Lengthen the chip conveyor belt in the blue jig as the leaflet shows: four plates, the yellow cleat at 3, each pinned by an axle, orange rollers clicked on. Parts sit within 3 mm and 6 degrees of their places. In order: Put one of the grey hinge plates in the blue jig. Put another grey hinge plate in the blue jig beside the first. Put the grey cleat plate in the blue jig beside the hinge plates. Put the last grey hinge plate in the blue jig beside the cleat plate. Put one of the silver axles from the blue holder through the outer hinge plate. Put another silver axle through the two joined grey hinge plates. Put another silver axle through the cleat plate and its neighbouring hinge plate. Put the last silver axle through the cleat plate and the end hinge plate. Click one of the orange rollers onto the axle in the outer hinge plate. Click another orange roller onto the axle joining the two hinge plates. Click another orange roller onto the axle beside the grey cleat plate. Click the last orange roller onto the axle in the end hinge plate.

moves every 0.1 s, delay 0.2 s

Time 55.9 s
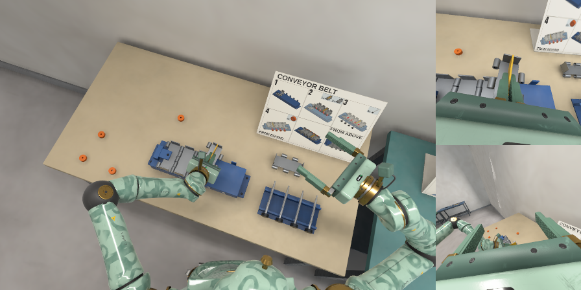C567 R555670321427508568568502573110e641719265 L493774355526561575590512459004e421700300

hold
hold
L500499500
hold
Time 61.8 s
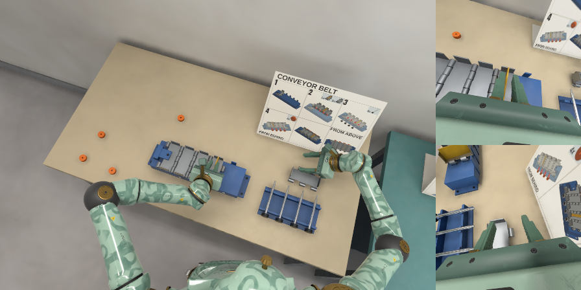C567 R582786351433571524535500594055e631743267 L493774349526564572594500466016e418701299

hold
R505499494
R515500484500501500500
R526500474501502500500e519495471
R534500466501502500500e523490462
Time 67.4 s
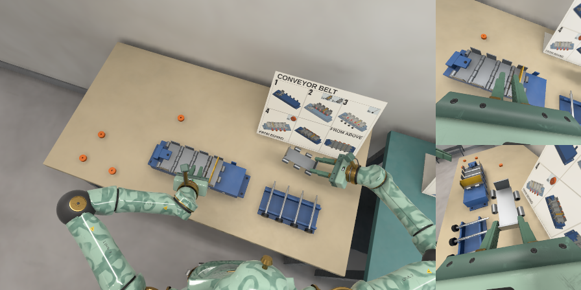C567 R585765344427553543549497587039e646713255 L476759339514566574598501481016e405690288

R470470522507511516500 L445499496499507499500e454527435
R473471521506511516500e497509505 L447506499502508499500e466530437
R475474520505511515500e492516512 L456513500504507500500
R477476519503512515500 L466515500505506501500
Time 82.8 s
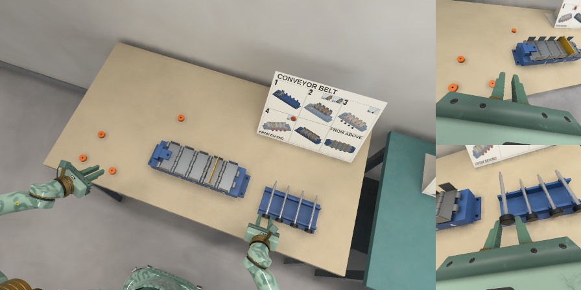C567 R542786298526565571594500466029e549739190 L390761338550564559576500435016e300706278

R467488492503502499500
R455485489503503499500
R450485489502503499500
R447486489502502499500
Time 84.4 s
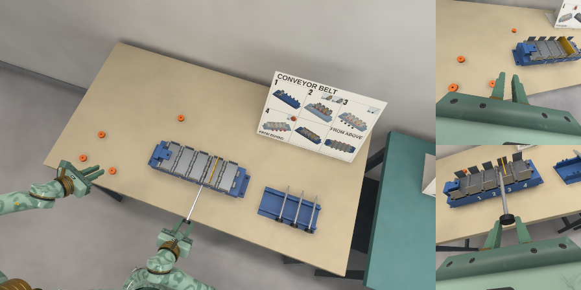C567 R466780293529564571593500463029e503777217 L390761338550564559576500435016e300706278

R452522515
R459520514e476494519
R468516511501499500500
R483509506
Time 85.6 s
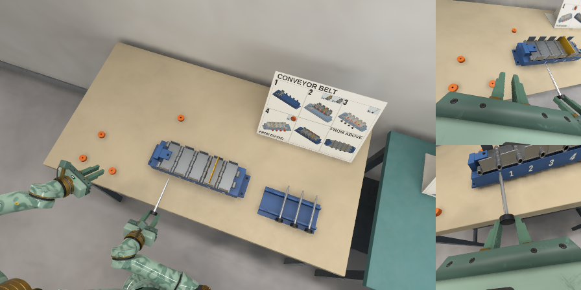C567 R435793303526564572594500466029e482776230 L390761338550564559576500435016e300706278

R505500513
R504499511
R504498510
R503499506
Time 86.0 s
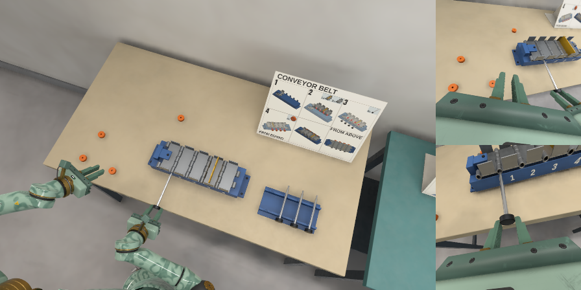C567 R438794309527564572594499466029e484774233 L390761339550564559576500435016e300706278

hold
hold
hold
hold
hold
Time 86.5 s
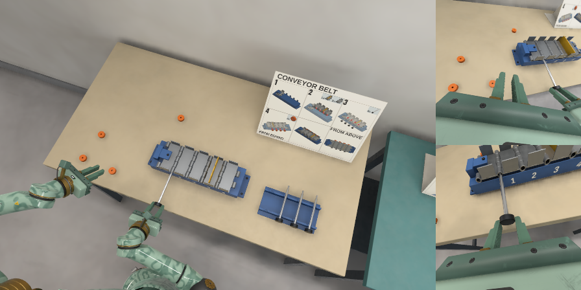C567 R439794311527564572594499466029e485773235 L390761338550564559576500435016e300706278

R500499499
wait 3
R502499506
R505499514
R507499520
R509499524
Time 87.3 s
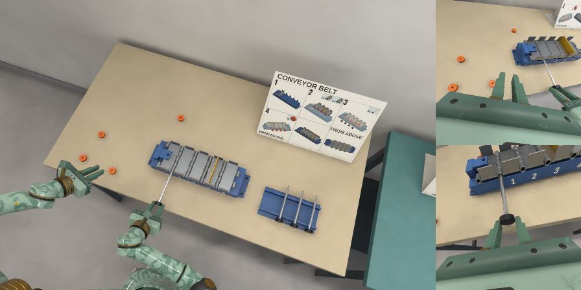C567 R440794314527564572594499465029e485771236 L390761338550564559576500435016e300706278

R511499528
R511498531
R512499532
R512499532
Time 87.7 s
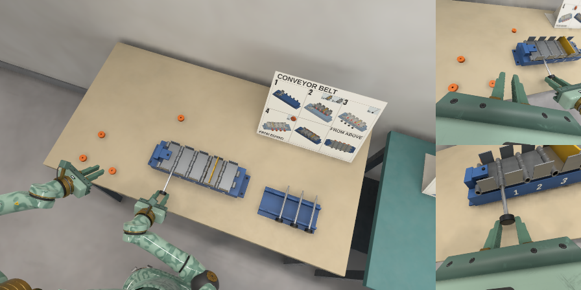C567 R444794324527564572594499465029e487767241 L390761338550564559576500435016e300706278

R510499527
R508500522
R506500517
R504500512
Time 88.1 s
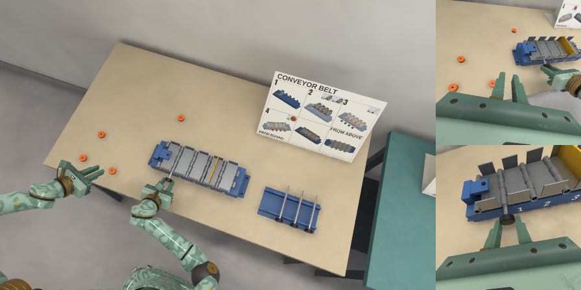C567 R448794336527564572594499465029e487761248 L390761338550564559576500435016e300706278

R502500507
hold
hold
hold
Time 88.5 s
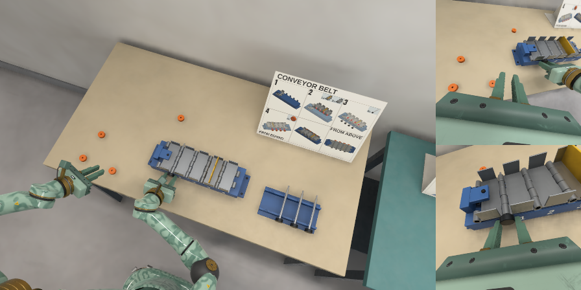C567 R450793341527564572594499465029e487758251 L390761338550564559576500435016e300706278

R500500500500499500513
hold
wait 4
R499496493
R498489480
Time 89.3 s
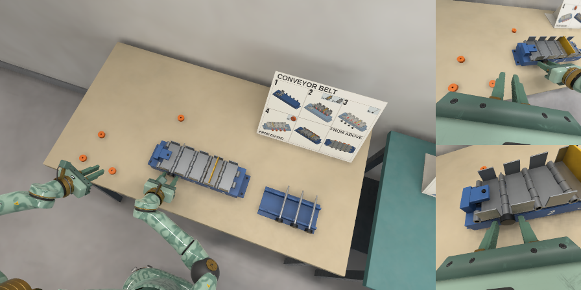C567 R450794341527564572594499466042e487758251 L390761338550564559576500435016e300706278

R509486470
R529489469500501500500e533512480
R545492471e543508477
R551493475
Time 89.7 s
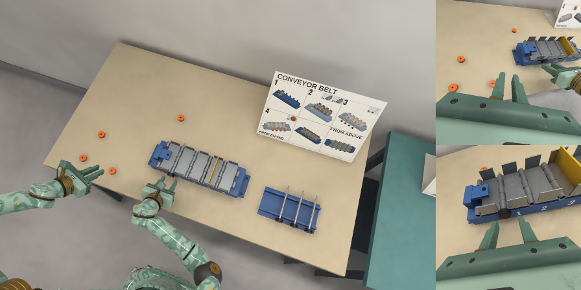C567 R451790334526564573594500466042e491761247 L390761339550564559576500435016e300706278

R553491478
R553491479
R553492481
R554493482
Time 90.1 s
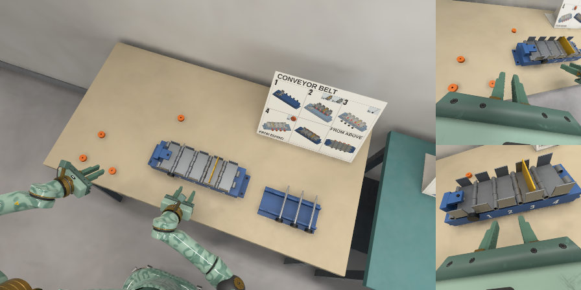C567 R471786323526564572594500466042e510763236 L390761339550564559576500435016e300706278

R554493483
R554493483
R554494483
R553496483
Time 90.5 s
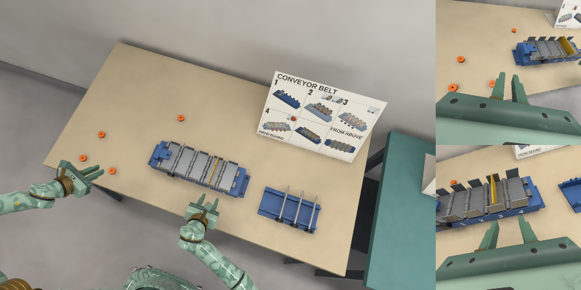C567 R493783315526564572594500466042e528758224 L390761338550564559576500435016e299706278

R553497483
R553499482
R553501482
R553503481
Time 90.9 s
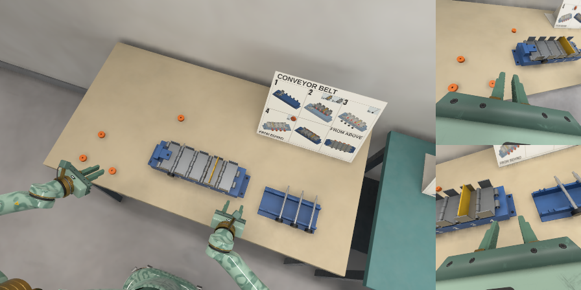C567 R516782308527564572594500466042e543748209 L390761338550564559576500435016e299706278

R552506480
R551509479
R546512480499500500500
R537512483
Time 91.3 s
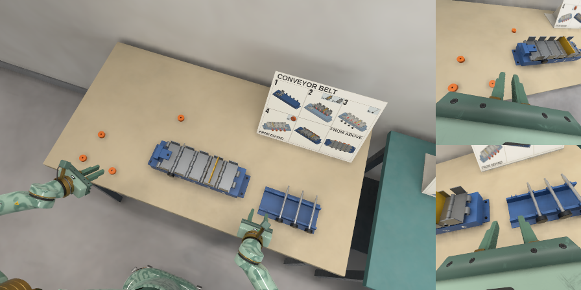C567 R538783300527564572594500465042e550737194 L390761338550564559576500435016e299706278

R525510488
R511505494
hold
hold
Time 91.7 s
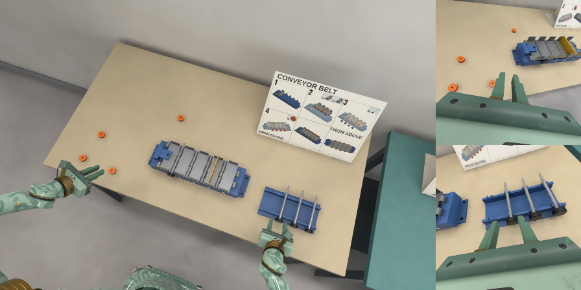C567 R554788293526565571594500465042e552730186 L390761338550564559576500435016e300706278

hold
hold
R500511504
R501522507
R501525508
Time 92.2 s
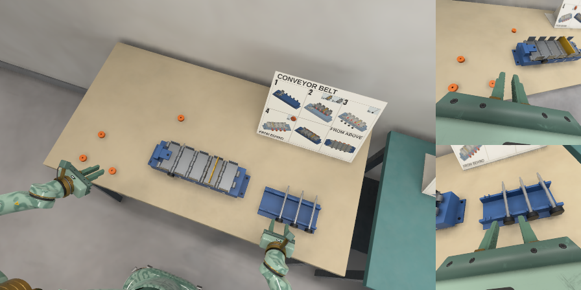C567 R555788292527565572594500465042e552730185 L390761338550564559576500435016e300706278

R502520506
R501511503
hold
hold
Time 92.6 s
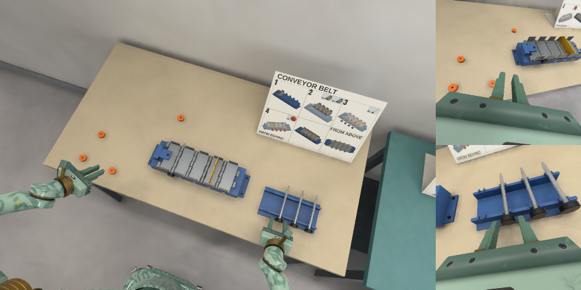C567 R556798296527565571594500465042e550736189 L390761338550564559576500435016e300706278

R500499500500500500460
R500499500500500500460
R500499500500500500460
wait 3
R499500500500500500490
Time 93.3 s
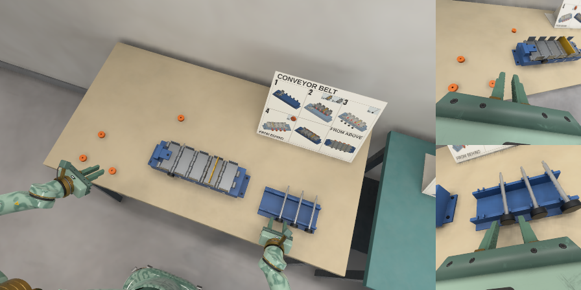C567 R556798296527565571594500465042e550737190 L390761338550564559576500435016e300706278

R499500500500500500490
R499497500500500500490
R499486498
R498474497
R497470493
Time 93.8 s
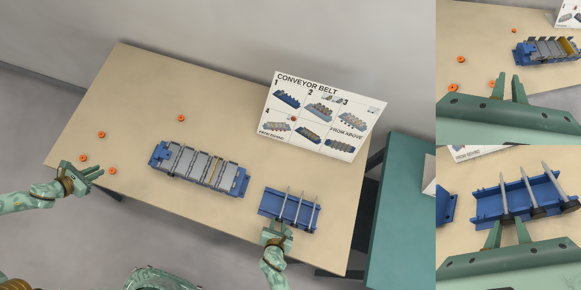C567 R556798295527565571594499465029e550737190 L390761338550564559576500435016e300706278

R497474492
R499484494
hold
hold
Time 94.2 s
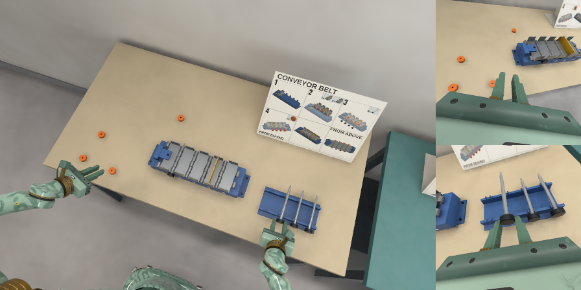C567 R555787293527565571594500465029e552730186 L390761338550564559576500435016e300706278

hold
R484494504501502499500
R467488507502503499500
R455484507502504499500
R450483505501504499500
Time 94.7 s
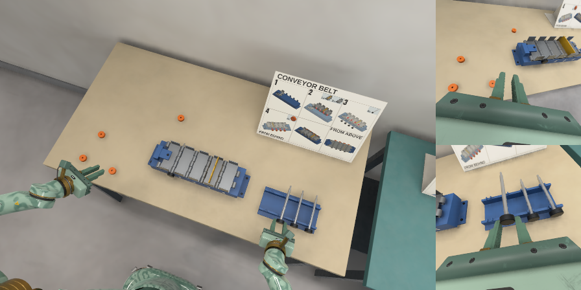C567 R553785293527565571593499465029e552730186 L390761338550564559576500435016e300706278

R447484501501503499500
R445486497501503500500
R444489493500502500500
R444491491500501500500
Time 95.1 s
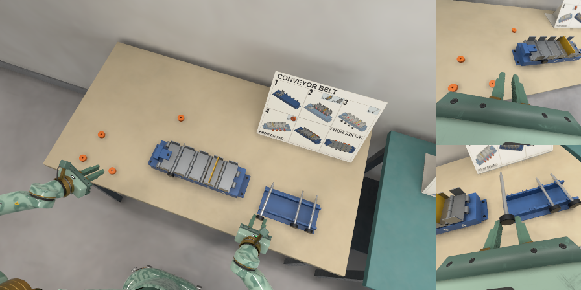C567 R532779295532563571591499459029e550738194 L390761338550564559576500435016e300706278

R444494489500501500500
R444497487499500501500
R444501487
R443505487499499501500
